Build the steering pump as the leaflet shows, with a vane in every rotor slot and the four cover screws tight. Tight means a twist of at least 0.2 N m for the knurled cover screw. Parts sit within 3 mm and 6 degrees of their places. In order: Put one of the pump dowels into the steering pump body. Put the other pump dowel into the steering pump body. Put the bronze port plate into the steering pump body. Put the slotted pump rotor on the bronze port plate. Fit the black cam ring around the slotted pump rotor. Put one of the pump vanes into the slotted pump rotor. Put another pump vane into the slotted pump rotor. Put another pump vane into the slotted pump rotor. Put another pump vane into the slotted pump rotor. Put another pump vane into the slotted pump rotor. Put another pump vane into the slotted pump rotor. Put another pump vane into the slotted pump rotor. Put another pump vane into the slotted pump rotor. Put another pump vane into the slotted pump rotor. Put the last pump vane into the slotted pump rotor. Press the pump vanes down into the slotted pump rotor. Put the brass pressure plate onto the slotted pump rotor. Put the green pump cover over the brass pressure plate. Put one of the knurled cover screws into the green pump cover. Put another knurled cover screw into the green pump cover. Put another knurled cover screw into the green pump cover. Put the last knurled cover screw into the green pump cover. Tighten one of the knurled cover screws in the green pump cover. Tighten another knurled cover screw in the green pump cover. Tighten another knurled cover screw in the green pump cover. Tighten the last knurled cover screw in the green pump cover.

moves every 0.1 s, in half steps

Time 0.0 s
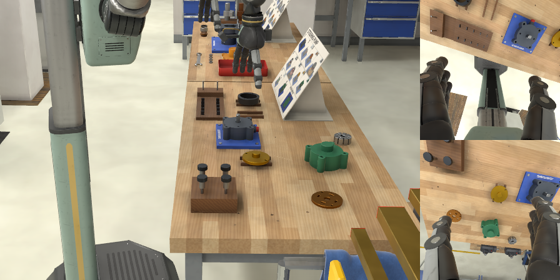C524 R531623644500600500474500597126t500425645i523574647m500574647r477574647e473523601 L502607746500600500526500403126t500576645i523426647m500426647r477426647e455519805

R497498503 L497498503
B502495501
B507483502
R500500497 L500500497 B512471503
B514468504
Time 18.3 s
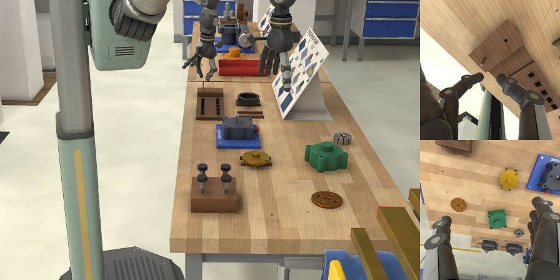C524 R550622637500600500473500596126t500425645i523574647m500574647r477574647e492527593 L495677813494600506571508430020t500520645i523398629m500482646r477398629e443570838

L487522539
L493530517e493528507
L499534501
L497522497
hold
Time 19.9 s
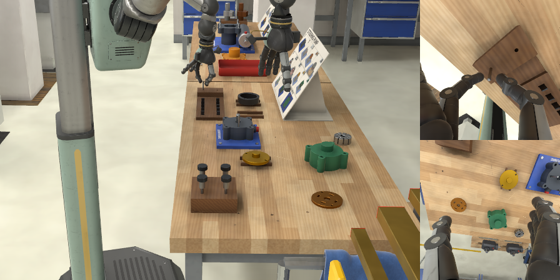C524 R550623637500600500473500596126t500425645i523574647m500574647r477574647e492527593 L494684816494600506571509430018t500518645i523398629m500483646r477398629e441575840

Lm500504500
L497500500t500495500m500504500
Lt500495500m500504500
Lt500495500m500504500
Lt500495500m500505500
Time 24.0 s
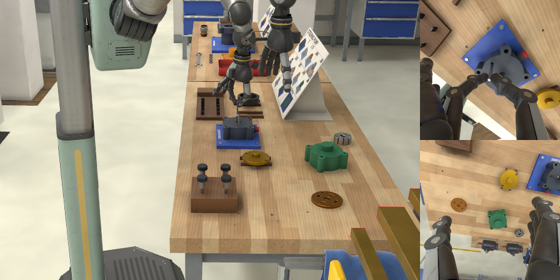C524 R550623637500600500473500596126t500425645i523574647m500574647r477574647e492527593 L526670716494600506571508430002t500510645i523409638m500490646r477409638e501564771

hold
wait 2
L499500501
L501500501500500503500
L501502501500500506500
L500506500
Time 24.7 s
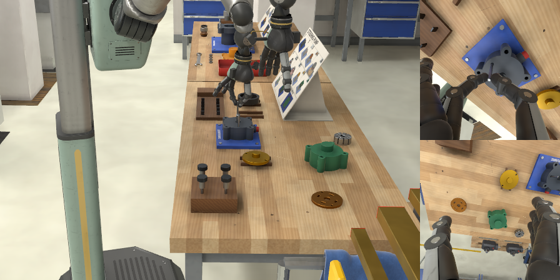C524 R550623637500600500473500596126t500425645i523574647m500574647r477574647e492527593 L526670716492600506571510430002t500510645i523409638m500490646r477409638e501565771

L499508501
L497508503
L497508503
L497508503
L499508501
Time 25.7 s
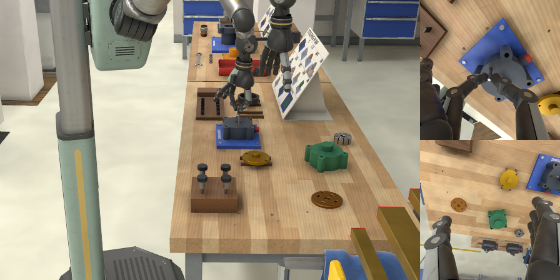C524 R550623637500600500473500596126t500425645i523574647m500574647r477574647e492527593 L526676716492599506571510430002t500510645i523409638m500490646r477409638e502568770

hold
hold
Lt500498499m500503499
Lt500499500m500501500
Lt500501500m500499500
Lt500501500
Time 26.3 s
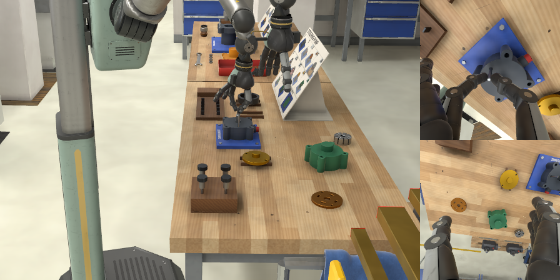C524 R550623637500600500473500596126t500425645i523574647m500574647r477574647e492527593 L526676716492599506571510430004t500511645i523409638m500489647r477409638e502568770

Lt500502500m500499500
Lm500499500
Lt500505500i500499500m500495500r500499500
Lt500507500i500494496m500493500r500494496
Lt500507500i500492494r500492494
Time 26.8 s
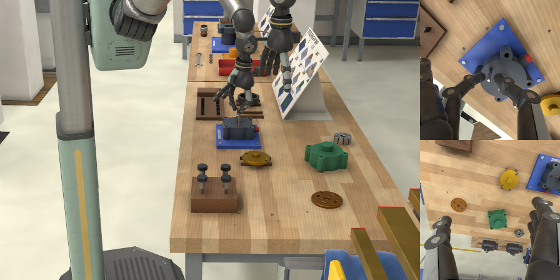C524 R550623637500600500473500596126t500425645i523574647m500574647r477574647e492527593 L526676716492599506571510430015t500516645i523405636m500484647r477405636e502568770

Li500492494m500497500r500492494
Li500494495r500494495
hold
L497486503i500498498r500498498
L496464504
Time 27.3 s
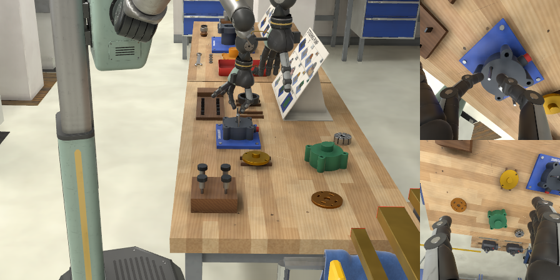C524 R550623637500600500473500596126t500425645i523574647m500574647r477574647e492527593 L526673716492599506571510430020t500520645i523398630m500482647r477398630e502568770

L492454515
L486462532
L480470558
L473476586
L468476602e461472586
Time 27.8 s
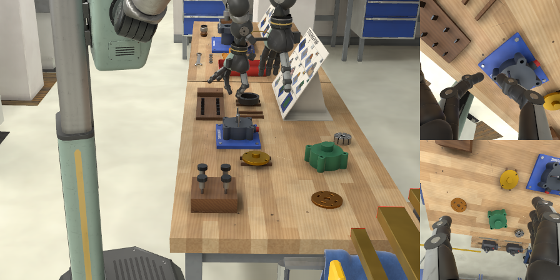C524 R550623637500600500473500596126t500425645i523574647m500574647r477574647e492527593 L522664731492600506571510430020t500520645i523398629m500482647r477398629e497561783

L463478603
L465478599
L468478602
L469478600
L471478602
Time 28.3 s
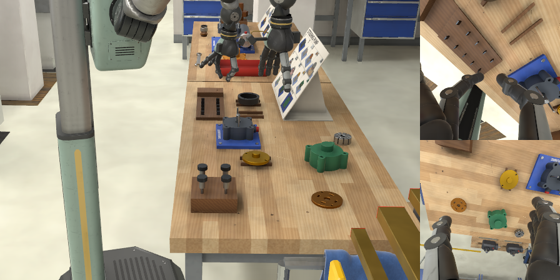C524 R550623637500600500473500596126t500425645i523574647m500574647r477574647e492527592 L514659759492600505571509430020t500520645i523398629m500482647r477398629e482555807

L472480603e434486565
L473480602e432486559
L471480599e431492554
L468482599
L470490583
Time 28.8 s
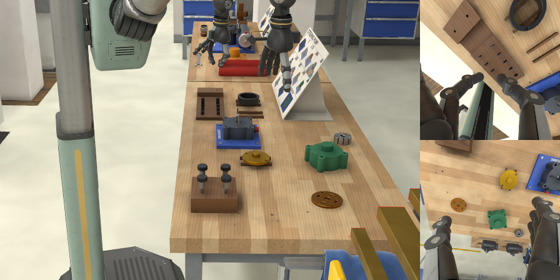C524 R550623637500600500473500596126t500425645i523574647m500574647r477574647e492527592 L506654786492600505571509430020t500520645i523398629m500482647r477398629e462553825

L478504563
L490510536
L495506512
hold
hold
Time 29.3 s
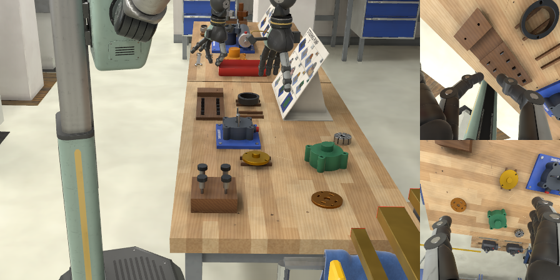C524 R550623637500600500473500596126t500425645i523574647m500574647r477574647e492527593 L505655793492599505571510430020t500520645i523398629m500482647r477398629e456555829

hold
hold
hold
R499498499
R499496493
R501496486501502499500
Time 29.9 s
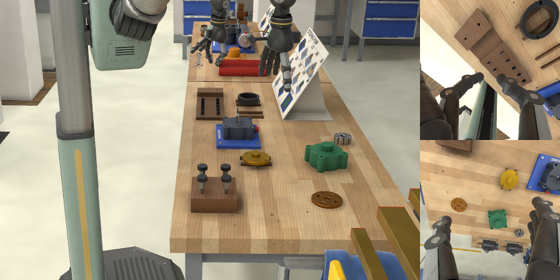C524 R550622637500600500473500596126t500425645i523574647m500574647r477574647e492527592 L505655793492599506571510430020t500520645i523398629m500482647r477398629e456555829

R503494479503504497500 L497498500
R503492473502504496500
R503492468502506496500e485500486
R503492462502506496500e482502483
R505490455503506495500e478506479
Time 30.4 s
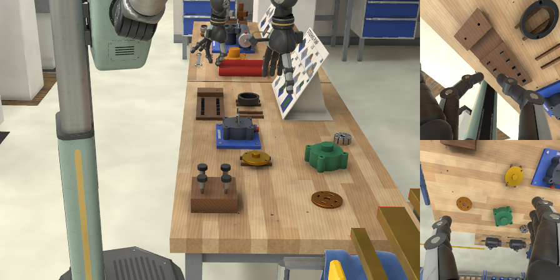C524 R551621629503600502478498597126t500425645i523574647m500574647r477574647e487528587 L505655793492599506571510430020t500520645i523398629m500482647r477398629e456555829

R504492451504508496500e474510475
R500494446506508495500e473512473
R499498442506508495500
R496500442506508495500
R495506440506508495500
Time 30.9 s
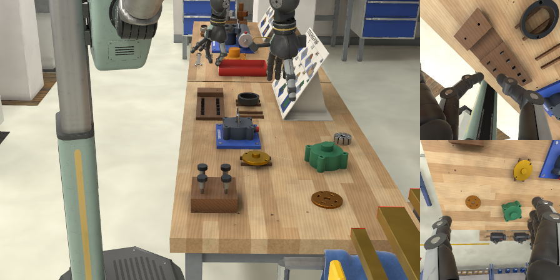C524 R552620614508599508485493599126t500425645i523574647m500574647r477574647e478533578 L505655793492599506571510430020t500520645i523398629m500482647r477398629e456555829

R493510442507506496500
R492516446509506498500e472530469
R489522448510504496500
R487528453510504496500
R485534460511502498500e480550469
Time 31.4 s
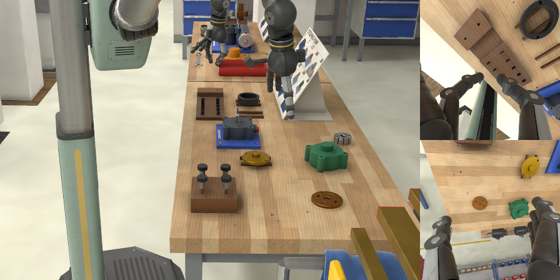C524 R550626599512598517489484598126t500425645i523574647m500574647r477574647e469543568 L505655793492599506571510430020t500520645i523398629m500482647r477398629e456555829

R486542470511500498500e486558470
R488548478510498499500e492560473
R488552487511494501500e498560477
R489556497513492499500e500566479
R493556507513490499500e507566483
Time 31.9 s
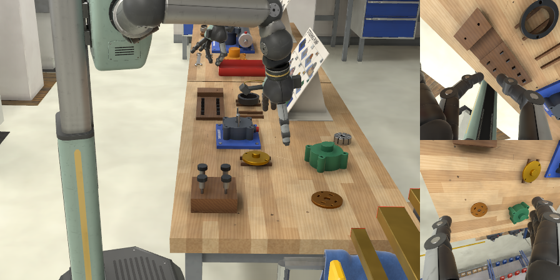C524 R548640594512595529485473595126t500425645i523574647m500574647r477574647e466560561 L505655793492599506571510430020t500520645i523398629m500482647r477398629e456555829

R495558518511486501500e516566488
R499558528508484500500e522566491
R502554536507482499500e527560497
R505550541507480499500e534556502
R506548546507476499500e541550506
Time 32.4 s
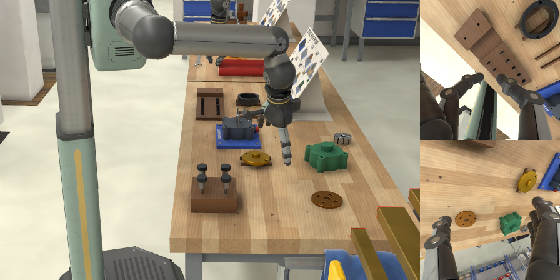C524 R548656601506592539471464589126t500425645i523574647m500574647r477574647e471576559 L505655793492599506571510430020t500520645i523398629m500482647r477398629e456555829

R507542550506474497500e546544510
R507538550503474497500
R511530552500472497500
R512526549497472497500e554530521
R513520545496472496500e553516523
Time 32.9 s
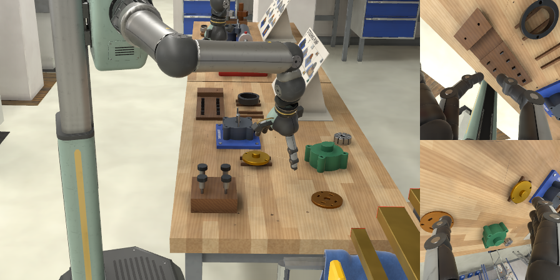C524 R552666615497591542448463577126t500425645i523574647m500574647r477574647e484586563 L505655793492599506571510430020t500520645i523398629m500482647r477398629e456554829

R516514539493470493500e551504524
R518510535492470494500e552494528
R518504526490472492500e551488527
R519498521489474494500e547486528
R518496517488474495500e547482531
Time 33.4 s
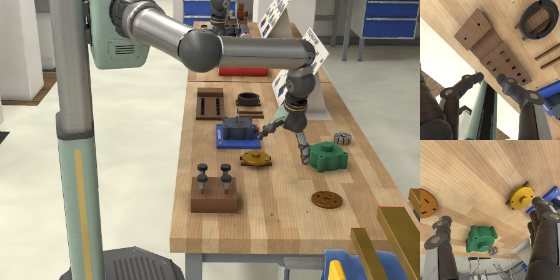C524 R557669623492594533427472562126t500425645i523574647m500574647r477574647e497585570 L505655793492599506571510430020t500520645i523398629m500482647r477398629e456554829

R522490510488476492500e540478526
R521486503486478491500e531474526
R520484498485478492500e531468526
R520482495486480494500e531470529
R520480493486484494500e527474527
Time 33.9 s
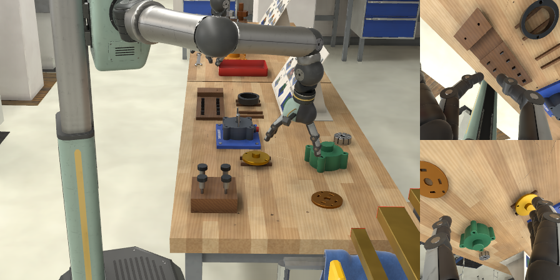C524 R564666623493598519413484547126t500425645i523574647m500574647r477574647e505577577 L505655793492599506571510430020t500520645i523398629m500482647r477398629e456555829

R519480488485486495500e523472522
R516480485486486494500e519474521
R515478487488488495500e515470519
R513480488488490495500e515476519
R513480488490492495500e513480518
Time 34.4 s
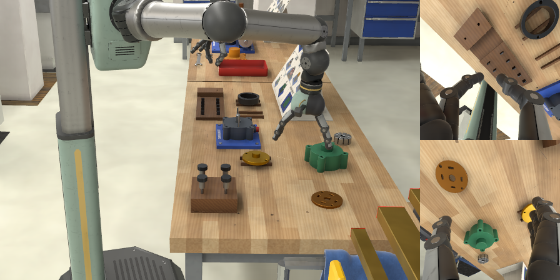C524 R569661619496600506407494537126t500425645i523574647m500574647r477574647e509570581 L505655793492599506571510430020t500520645i523398629m500482647r477398629e456555829

R509482489492494497500e509482513
R506486489493494498500e508486512
R503490492496496498500e507488510
R502492496496498498500
hold
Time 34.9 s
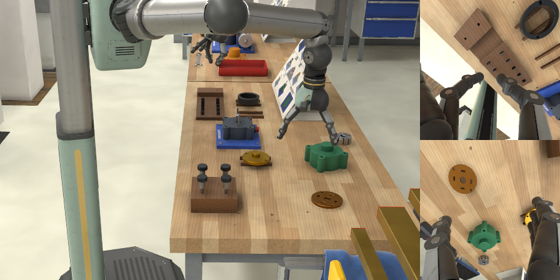C524 R571658616498600501406498533126t500425645i523574647m500574647r477574647e510567583 L505655793492599506571510430020t500520645i523398629m500482647r477398629e456555829

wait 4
R496498498
hold
R497498500
hold
hold
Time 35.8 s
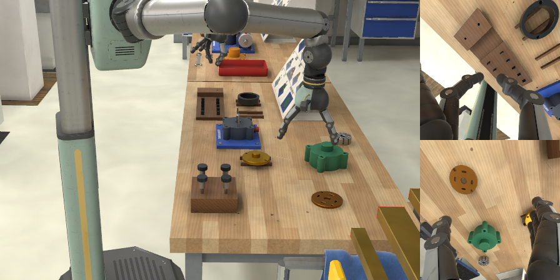C524 R571658616498600500406498533126t500425645i523574647m500574647r477574647e510567583 L505655793492599506571510430020t500520645i523398629m500482647r477398629e456555829

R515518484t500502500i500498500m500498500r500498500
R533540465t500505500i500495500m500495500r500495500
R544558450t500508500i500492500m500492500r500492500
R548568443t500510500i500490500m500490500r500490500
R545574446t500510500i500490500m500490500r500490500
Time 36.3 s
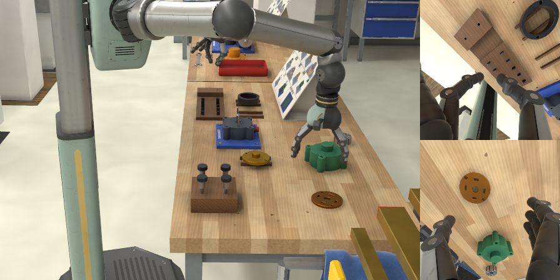C524 R580670606497600500406497533114t500433646i523565647m500565647r477565647e515571588 L505655793492599506571510430020t500520645i523398629m500482647r477398629e456555829

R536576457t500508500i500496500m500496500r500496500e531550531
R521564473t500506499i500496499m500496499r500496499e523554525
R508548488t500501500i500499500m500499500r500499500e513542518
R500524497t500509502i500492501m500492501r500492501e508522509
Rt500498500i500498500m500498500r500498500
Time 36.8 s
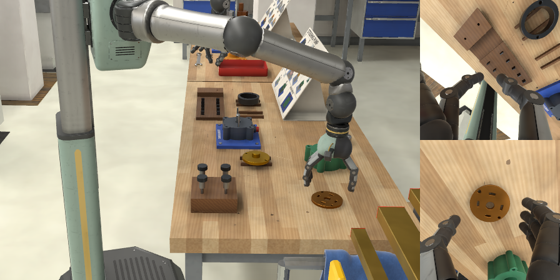C524 R586686599497600500406497533098t500441646i523557647m500557647r477557647e520582593 L505655793492599506571510430020t500520645i523398629m500482647r477398629e456555829

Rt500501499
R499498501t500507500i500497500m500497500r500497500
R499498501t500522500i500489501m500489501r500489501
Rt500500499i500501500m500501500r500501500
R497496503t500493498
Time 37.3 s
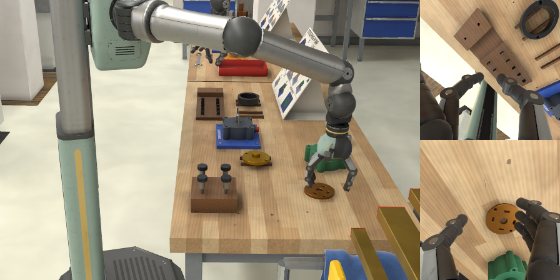C524 R586686599498600500406498533079t500453646i523550648m500550648r477550648e520582593 L505655793492599506571510430020t500520645i523398629m500482647r477398629e456555829

R494486514t500489499
R490478528
R485486546
R481496557
R485508546
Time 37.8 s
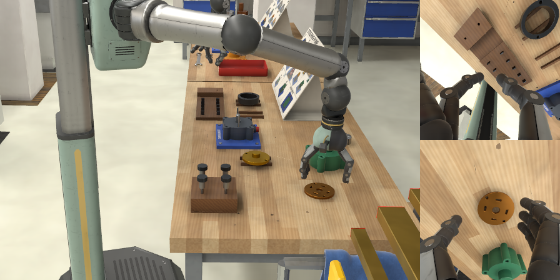C524 R584683608498600500406498533095t500443645i523556647m500556647r477556647e520581592 L505655793492599506571510430020t500520645i523398629m500482647r477398629e456555829

R490516528
R494512514
R496502504
hold
hold
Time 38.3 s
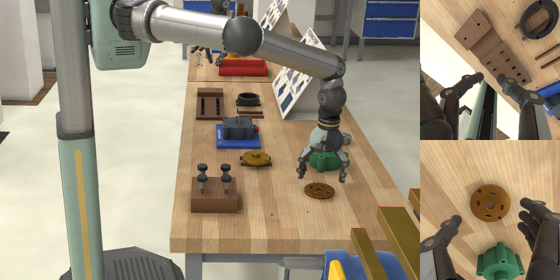C524 R583686612498600500406498533095t500442645i523556647m500556647r477556647e520582592 L505655793492599506571510430020t500520645i523398629m500482647r477398629e456555829

R494522500
R493544501
R494548503
R496540504
R497524503
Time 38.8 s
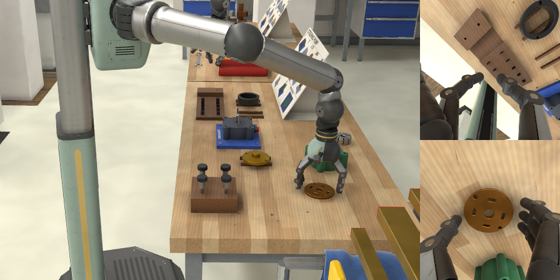C524 R582696612497600500406497533095t500442645i523556647m500556647r477556647e521587594 L505655793492599506571510430020t500520645i523398629m500482647r477398629e456555829

hold
hold
hold
Rt500502500i500499500m500499500r500499500
Rt500506500i500496500m500496500r500496500
hold
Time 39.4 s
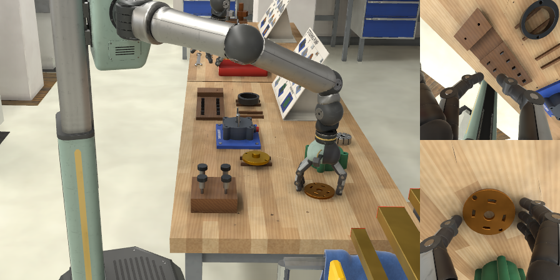C524 R583696612498600500406498533092t500444645i523554647m500554647r477554647e521587594 L505655793492599506571510430020t500520645i523398629m500482647r477398629e456555829

Ri500496500m500496500r500496500
Ri500496500m500496500r500496500
Rt500503500i500496500m500496500r500496500
Rt500503500i500496500m500496500r500496500
Rt500504500i500496500m500496500r500496500
Rt500499500i500496500m500501500r500496500
Rt500499500i500496500m500501500r500496500
Ri500495500r500495500
Ri500495500r500495500
Ri500500499r500495500
